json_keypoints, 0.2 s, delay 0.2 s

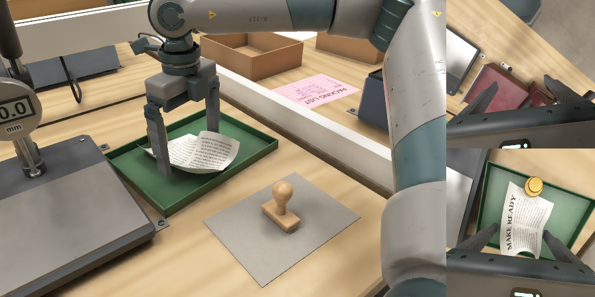R 378 -631 38, 0 0 -100, -47 -88 0, 128. L 678 -79 245, 0 0 -100, 0 100 0, 128. Camera 213 -121 409, 16 -81 -57, -98 -17 -3
{"right": {"points": [378.4, -631.4, 158.0, 413.3, -566.1, 38.0, 343.2, -696.4, 38.1]}, "left": {"points": [678.0, -79.7, 365.2, 677.6, -5.4, 245.4, 677.7, -153.4, 245.0]}}

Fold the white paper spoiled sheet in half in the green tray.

{"right": {"points": [408.3, -651.0, 187.1, 433.8, -605.9, 67.1, 381.8, -695.6, 67.1]}, "left": {"points": [678.1, -79.5, 365.2, 677.6, -5.2, 245.4, 677.8, -153.2, 245.0]}}
